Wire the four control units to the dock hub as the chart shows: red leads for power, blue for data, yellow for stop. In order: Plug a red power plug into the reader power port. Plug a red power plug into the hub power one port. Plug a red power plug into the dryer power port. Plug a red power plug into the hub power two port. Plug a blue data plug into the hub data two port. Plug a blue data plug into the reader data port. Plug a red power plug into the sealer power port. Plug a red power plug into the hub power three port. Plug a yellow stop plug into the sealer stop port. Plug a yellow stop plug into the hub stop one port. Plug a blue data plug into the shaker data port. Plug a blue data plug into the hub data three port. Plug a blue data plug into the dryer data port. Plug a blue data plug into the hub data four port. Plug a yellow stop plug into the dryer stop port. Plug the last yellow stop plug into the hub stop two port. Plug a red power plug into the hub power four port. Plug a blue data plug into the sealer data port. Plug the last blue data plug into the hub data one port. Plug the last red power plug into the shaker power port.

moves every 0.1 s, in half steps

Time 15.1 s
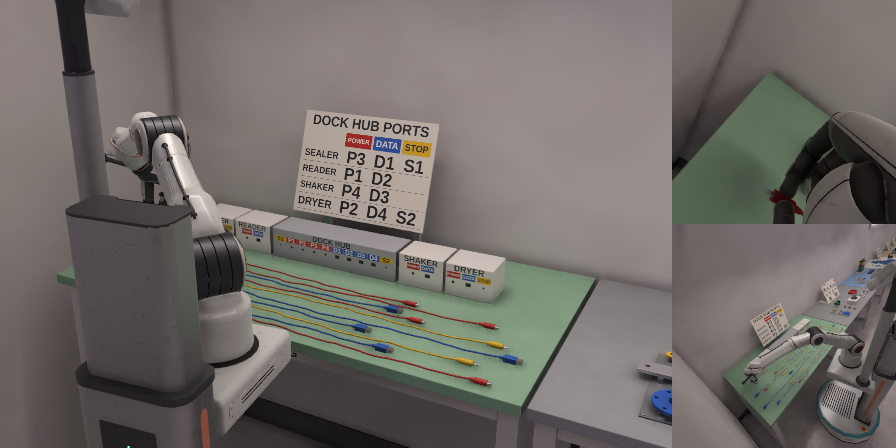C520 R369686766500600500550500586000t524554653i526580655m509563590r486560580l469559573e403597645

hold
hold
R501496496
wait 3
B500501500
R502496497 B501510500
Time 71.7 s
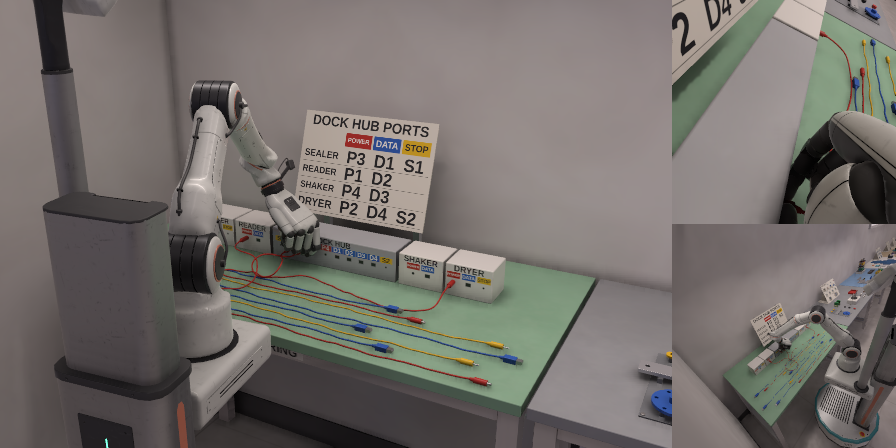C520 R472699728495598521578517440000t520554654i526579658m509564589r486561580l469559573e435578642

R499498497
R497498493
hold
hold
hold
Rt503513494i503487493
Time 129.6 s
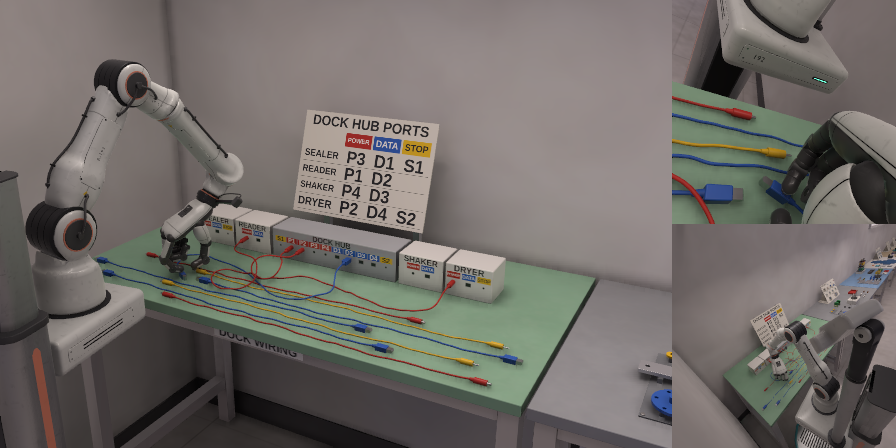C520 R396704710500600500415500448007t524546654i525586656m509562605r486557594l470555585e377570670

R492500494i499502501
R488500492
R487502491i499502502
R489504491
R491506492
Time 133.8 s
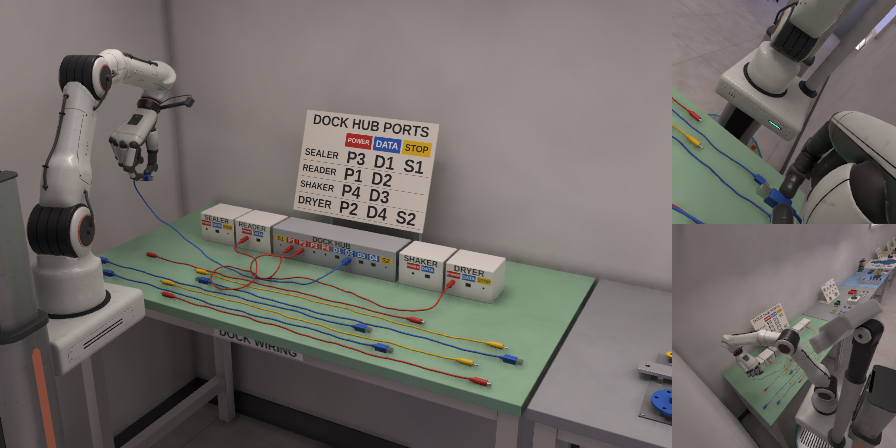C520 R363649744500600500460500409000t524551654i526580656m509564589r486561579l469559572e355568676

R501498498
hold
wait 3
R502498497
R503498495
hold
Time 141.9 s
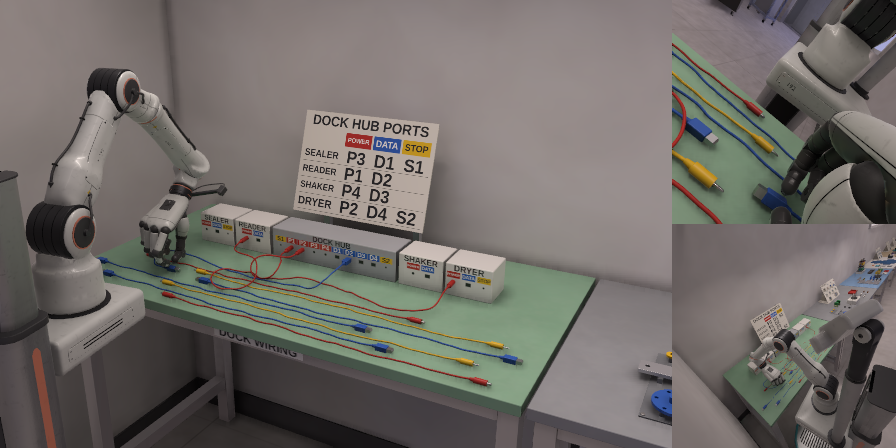C520 R383703718494599488462487409005t524548655i525586657m509562605r486557594l470555584e368577685

R499506497
R498508496500498500500
R499508494
R499506494
R499506494
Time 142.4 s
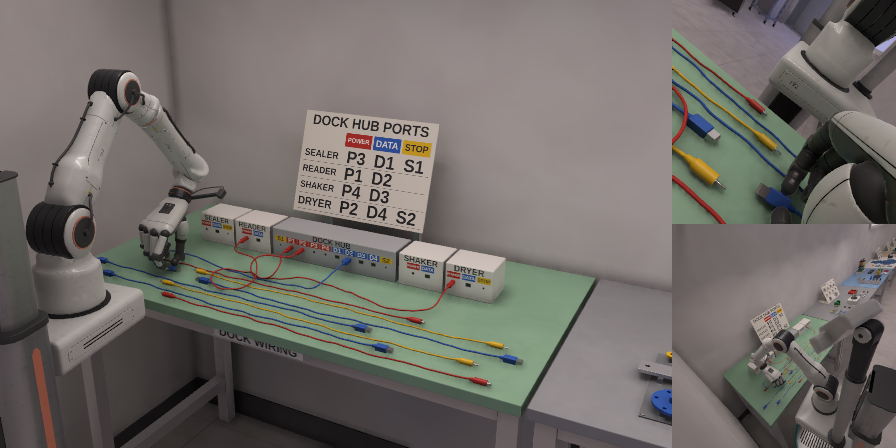C520 R383706718495599488463486408005t524548655i525586657m509562605r486557594l470555584e368578686

R499506494
R499504494
R499502494
R501502496
hold
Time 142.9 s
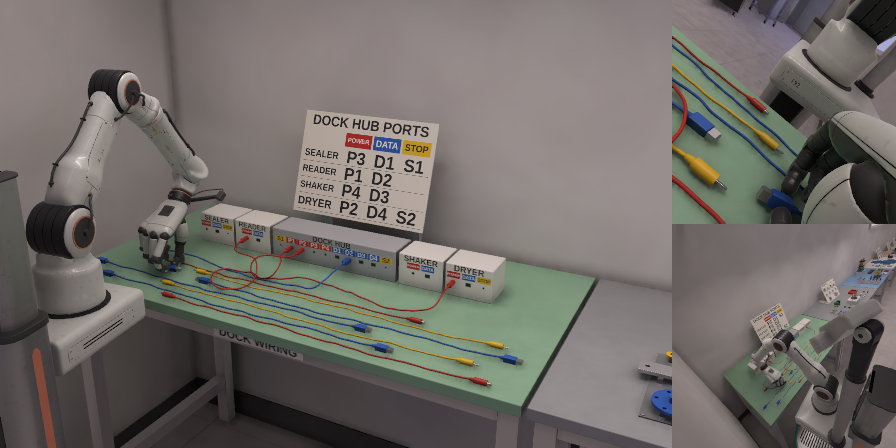C520 R382707717495599488463486408005t524548655i525586657m509562605r486557594l470555584e368578686

hold
hold
R499498497505498496500
R498496496511496495500
R497494493519494493500
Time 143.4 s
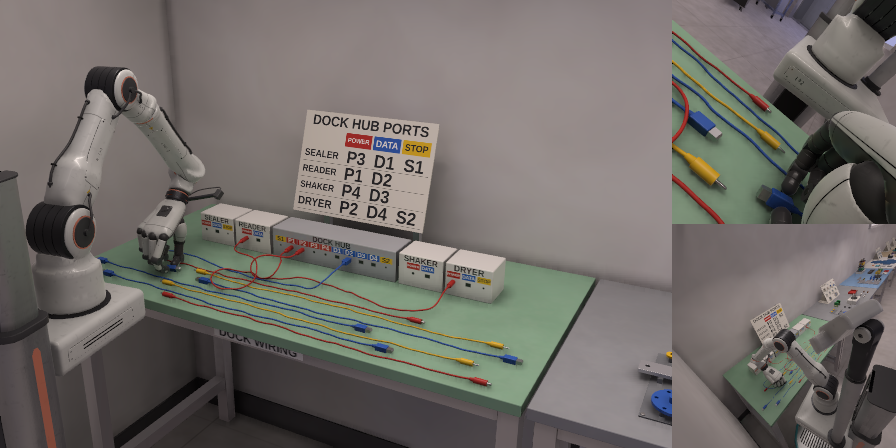C520 R382707717497600493464492407005t524548655i525586657m509562605r486557594l470555584e367576684

R500494493526492491500
R500492493528490490500
R500492493530490491500
R501494496523492494500
R501494496515494496500
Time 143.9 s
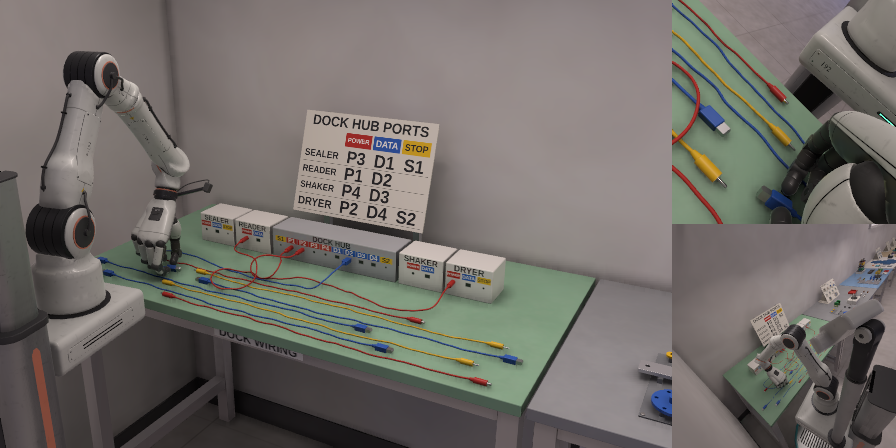C520 R383706717505599516472516406005t524548655i525586657m509562605r486557594l470555584e361565670

hold
hold
hold
Rt500504500i501497500
Rt500506500i501494500
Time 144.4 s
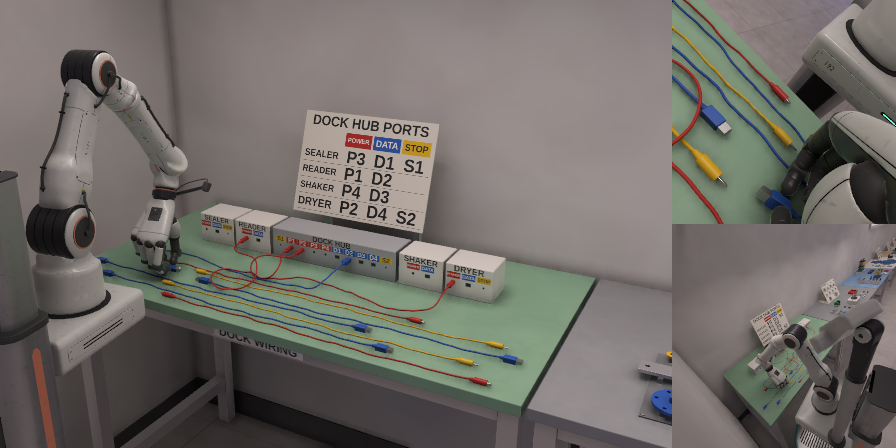C520 R383706717506598518473519406003t524550655i526585657m509562605r486557594l470555584e360564668

hold
Rt500499500i500498500
Rt501508495i501492495m500500498r500500498l500500499
Rt502517490i503484490m500499495r500500496l500500496
Rt504524486i505478486r500500496l501500496
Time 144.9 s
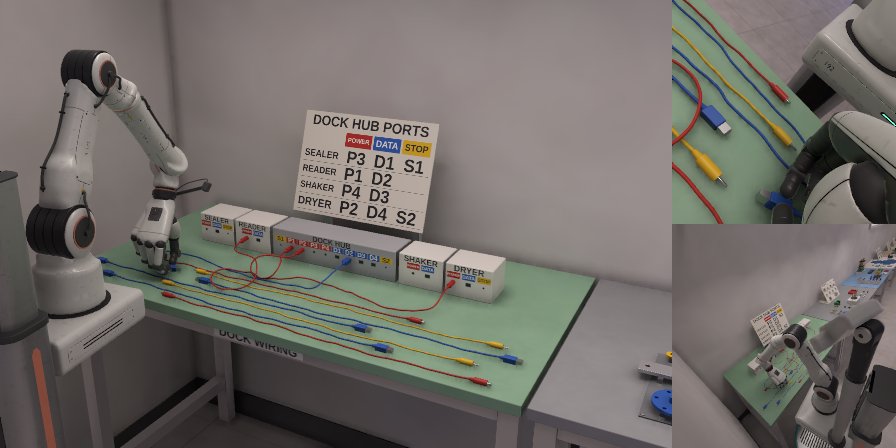C520 R383706717506598518473519406000t524552654i526581656m509562602r486557591l470556582e360564668

Rm500500495r500500496l501501496
Rt504524486i505478487m500500495r500500496l501501496
Rr500500496
Rm500500496r500501496l500501497
Rm500500496r500501496l500501497
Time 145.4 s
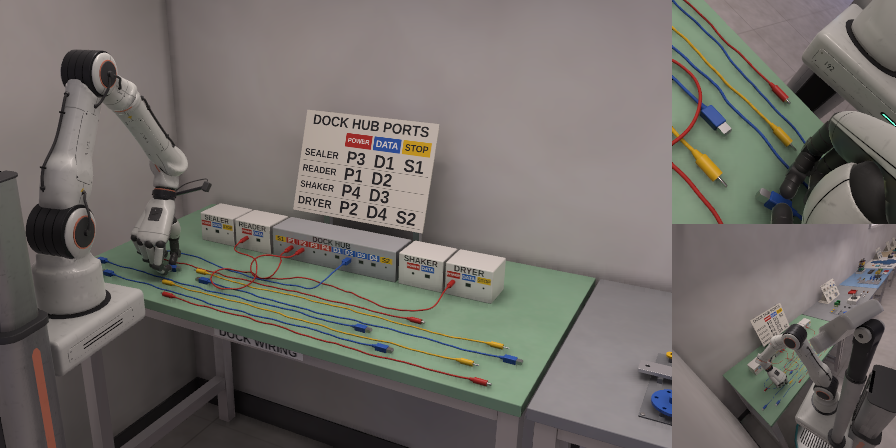C520 R383706717506598518473519406000t525552655i526580656m510562595r486557585l470557576e360564668

R499496497503500499500
R499490497506500499500m500501496r499501497l500501497
R499482497508500498500
R501472498512498496500m500501497r499502498l500501498
R502462501521498495500
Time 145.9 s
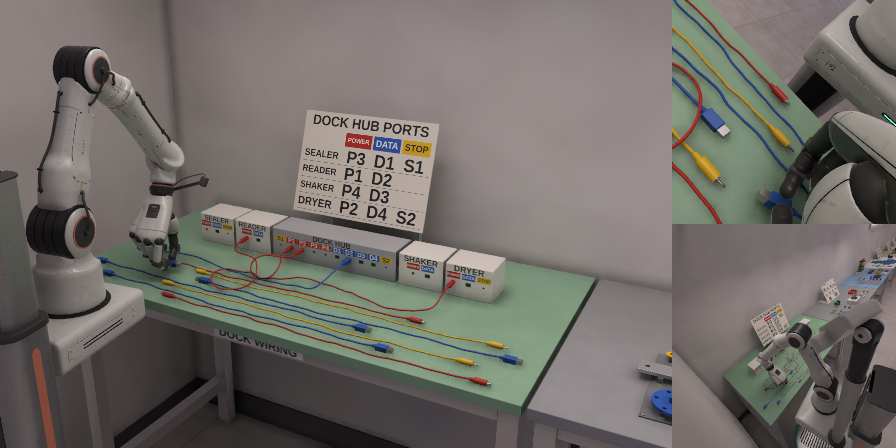C520 R383701718508596526474528407000t525552655i526580656m510563589r486559581l469559573e358561662

R501452503526496493500
R501446503530496491500t504525485m500501500r500502499l500501500
R501444506534496492500
R503444507534494492500
R503448507534494492500
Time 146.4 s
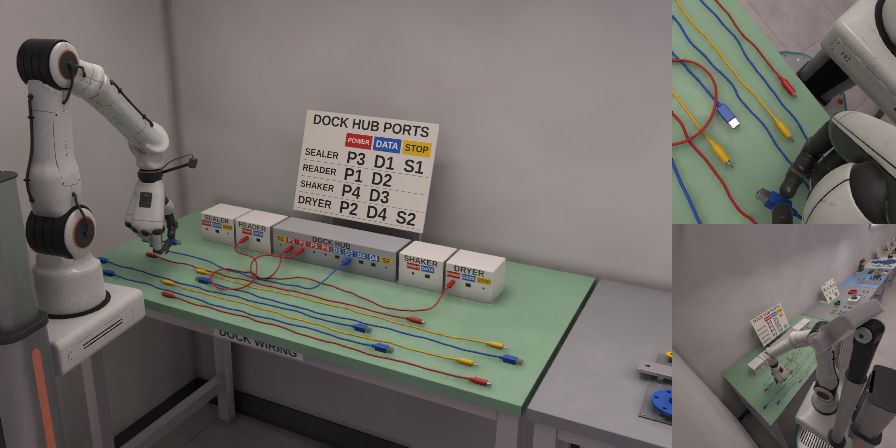C520 R384686721513583555481556419000t525552655i526580656m510564589r486561580l469560572e350555637

R503460507531496494500
R504476505525498495500
R504504501515500496500
R504530498
R502550497499502502500
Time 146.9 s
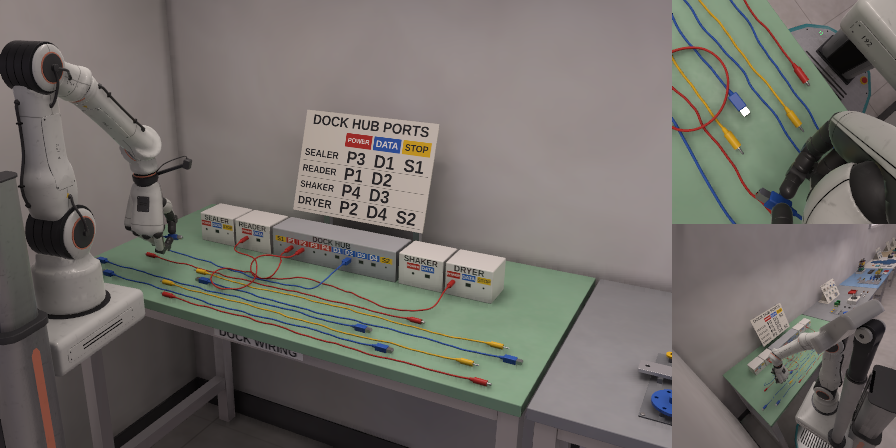C520 R385686723515573567484569429000t525552655i526580656m510564589r486561580l469560572e346554626

R502558497494502501500
R502554494489502502500
R501546496485502504500
R501536498485502504500
R502528501483500503500
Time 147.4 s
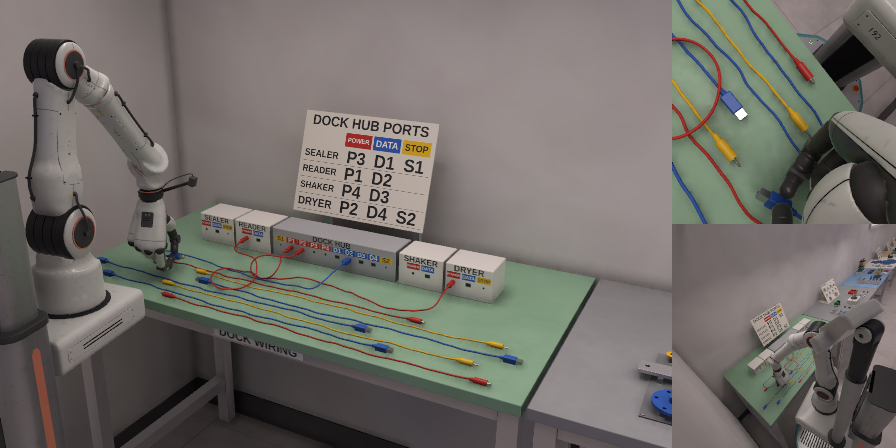C520 R385699722514580558481559422000t525552655i526580656m510564589r486561580l469560572e352555641

R500516500486500503500
R500510500492500502500
R501504498
hold
hold
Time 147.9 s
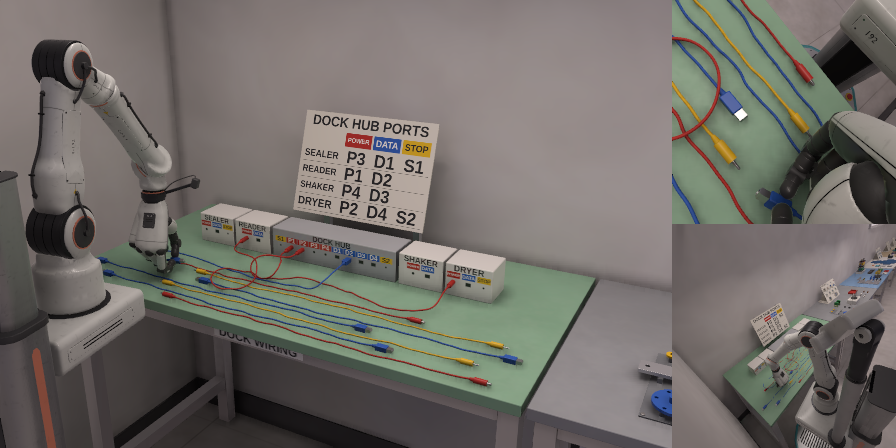C520 R385701721513584553481555419000t525552655i526580656m510564589r486561580l469560572e354556647

hold
Rt501513493i502489494
Rt499500500i500499500
Rt500499500i500501500
Rt501498500i500502500
Rt501498500i500502500
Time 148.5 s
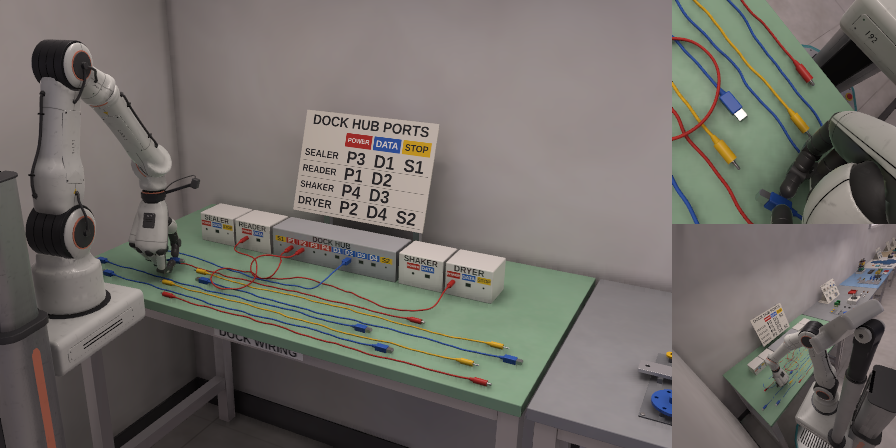C520 R385701721513584553481555419001t524550655i526582656m510564589r486561580l469560572e354556647

Rt500497500i499503500
Rt500495500i499506500m500499506r500499502l501497503
Rm500499508r500497509l500498504
Rm499500508r500499507l501497508
Rm499500508r500499503l500499505
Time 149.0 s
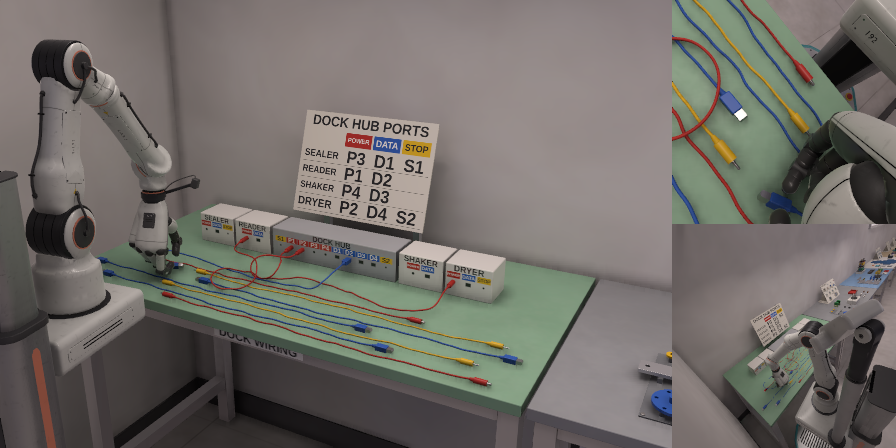C520 R385701721513584553481555419009t525545655i525588656m509563597r486559587l469557577e354556647

Rm500499507r500500503l501500502
Rl501500502
Rm500500503r500500503
R501496498499500502500r500500503l500500502
R499494497498500503500r500500503l500500503
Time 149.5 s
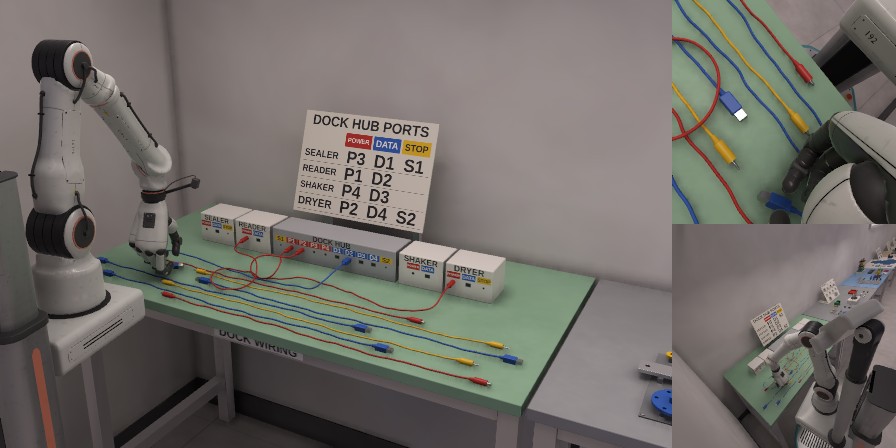C520 R385701721513584553480554418010t525545655i525589657m509562604r486558591l469556582e354556647

R499494494494500501500m500500501r500499502
R496492495489502502500r500499502
R494490498482502505500l501499501
R494488506474504507500
R491488513467506509500
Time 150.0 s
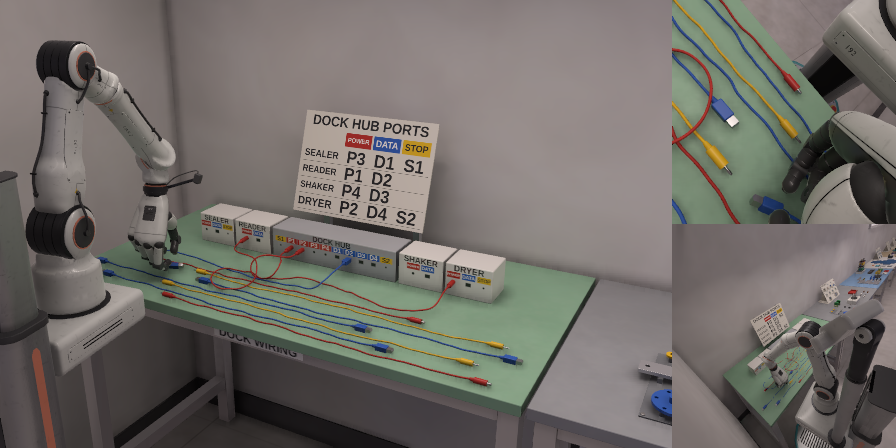C520 R384699720510591541477542412009t525545655i525589657m509562605r486557594l470555585e355558652

R490490518464508510500
R491492520464508510500
R492492519464508510500
R493494517467506509500
R494496513476506508500
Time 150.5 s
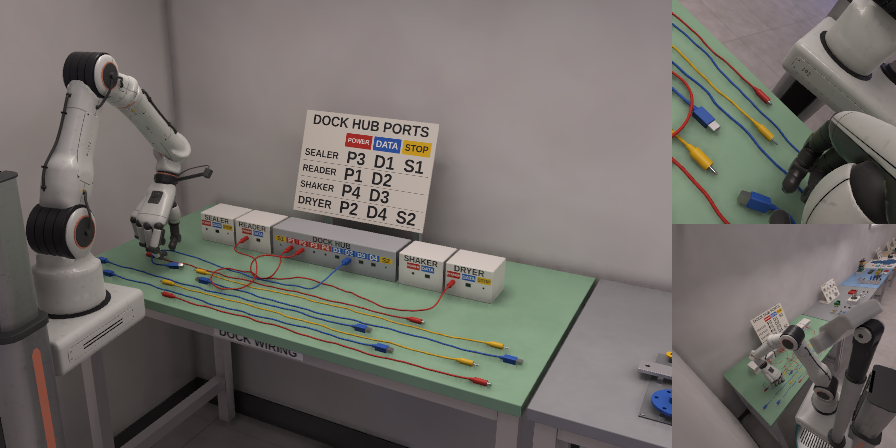C520 R381697723504599512469512406009t525545655i525589657m509562605r486557594l470555585e361567673

R494498508484504506500
R498498503491502503500
hold
hold
hold
